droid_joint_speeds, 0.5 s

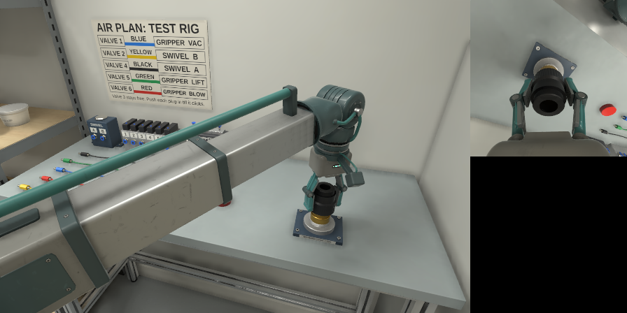R joints 38 96 160 163 0 -96 -68, 667 -474 79, 0 0 -100, -50 86 0, 56. Torso joints 593. Camera 109 -435 494, 84 25 -49, 28 -96 -2

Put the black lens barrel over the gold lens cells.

[0.00, -0.06, -0.002, -0.002, 0.00, 0.06, 0.00, 0.52, 0.000]
